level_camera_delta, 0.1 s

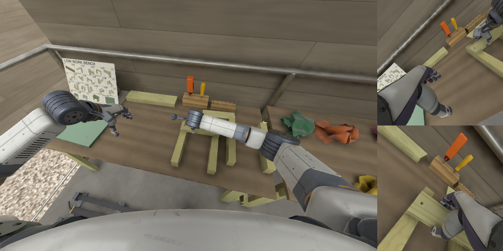R 34 605 461, 2 100 0, 19 0 98, 58, tips 15 11 124, 21 83 125, 3 84 125, -13 84 122, -28 78 109. L -285 431 342, 0 100 0, -26 0 -97, 82, tips 15 2 124, 21 -95 126, 4 -95 126, -12 -96 122, -28 -95 107. Base. Head 0 52. Camera 684, 0 79 62, 100 0 0

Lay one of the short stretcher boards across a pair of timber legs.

R499504499499500500502t500498500i500502500m500502500r500502500l500502500 L500500501500500500501t500500500i500500500m500500500r500500500l500499499 B500500500 E499500
